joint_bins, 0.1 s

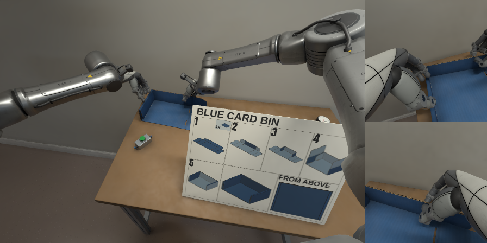R joints 90 46 -105 81 -122 33 -65, 761 -116 888, 16 47 -87, 91 -41 -5, 0, tips 19 46 120, 20 59 123, 7 48 68, -11 47 60. L joints 69 45 -70 91 67 -47 60, 753 65 935, -15 -38 -91, -97 22 7, 45, tips 14 -20 134, 25 -81 135, 7 -81 135, -11 -81 131. Torso joints 708. Base. Head -9 47. Camera 136 -12 1406, 67 -10 -73, -15 -99 0

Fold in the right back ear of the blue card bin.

128 128 128 128 128 128 128 0 128 129 127 128 128 128 128 128 128 128 128 128 128 128 128 129 128 128 128 110 128 128 128 128 128 128 128 128 128 128 128 128 128 128 128 128 128 128
